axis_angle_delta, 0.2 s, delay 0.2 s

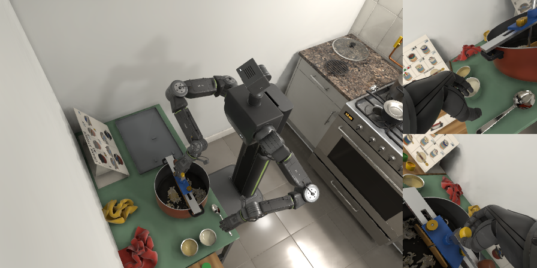R 479 64 244, 3 -6 -100, 98 17 2, 16, tips 12 25 104, 20 54 105, 5 52 105, -9 36 47, -18 35 43. L 371 357 123, 0 -24 -97, -100 0 0, 35, tips 13 -15 105, 18 -63 105, 3 -63 105, -10 -64 102, -24 -66 92. Base. Camera 820 720 1620, -33 -49 -81, -88 48 6

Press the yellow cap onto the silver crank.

right position: -0.1 -0.1 -0.7; gripper: 0.1; thumb: 0.2 1.1 -0.4; index: -0.1 -0.5 -0.1; middle: 0.0 -0.5 -0.2; ring: 0.0 0.0 0.0; little: 0.1 -0.1 0.1
left position: 0.0 0.0 0.0; rotation: 0.97 0.25 -0.03 0.1; gripper: 3.6; thumb: 0.0 0.0 -0.1; index: 0.0 0.0 0.0; middle: 0.0 0.0 0.0; ring: 0.0 0.0 0.0; little: 0.0 0.0 0.0
base: 0.0 0.0 0.0
